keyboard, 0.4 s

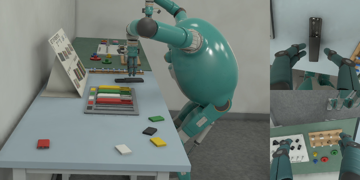R 106 307 2512, 0 100 0, -2 0 -100, 126, tips 0 -75 146, 12 74 147, -12 74 147. L 3 481 1922, 0 100 0, -24 0 97, 48, tips 0 33 145, 12 -32 147, -12 -32 147. Base. Camera 537, 2 29 96, 100 -6 0

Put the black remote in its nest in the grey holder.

L> f14 s1
